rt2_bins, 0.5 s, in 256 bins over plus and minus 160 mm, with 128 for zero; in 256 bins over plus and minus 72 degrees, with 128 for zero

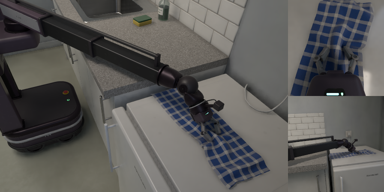R 596 -1121 860, 19 -75 -64, -97 -25 1, 48. Camera 152 -1450 1473, 34 67 -66, 90 -43 3

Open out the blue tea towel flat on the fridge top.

0 128 129 129 128 128 129 92
